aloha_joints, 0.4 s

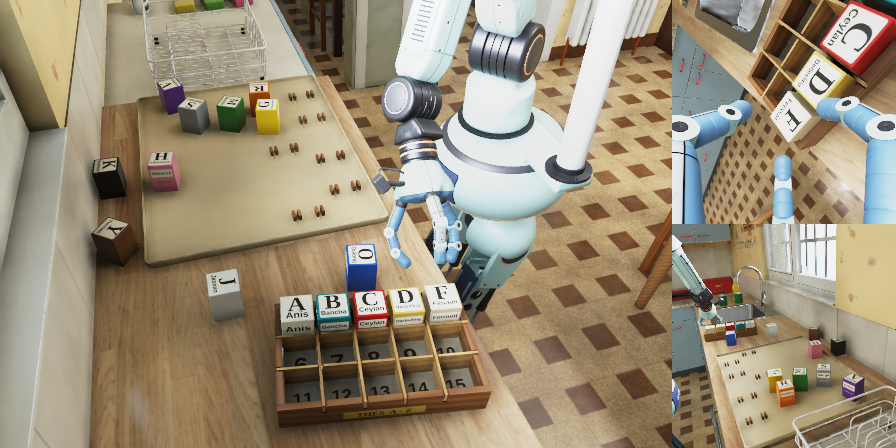R joints -36 18 132 105 33 34, 312 396 136, 9 74 -66, -7 -66 -75, 67, tips 0 -40 146, 37 20 146, -37 20 146. Torso joints 322. Base. Camera 623 933 764, -20 -70 -68, -96 28 0
[-0.624, 0.319, 2.300, 1.841, 0.572, 0.589, 0.47, 0.000, -0.040, 0.146, 0.037, 0.020, 0.146, -0.037, 0.020, 0.146, 0.322, 0.000, 0.000, 0.000]

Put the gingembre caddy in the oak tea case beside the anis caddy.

[-0.351, 0.359, 2.150, 1.107, 0.870, 0.757, 0.52, 0.000, -0.044, 0.147, 0.039, 0.022, 0.147, -0.039, 0.022, 0.147, 0.322, 0.000, 0.000, 0.000]
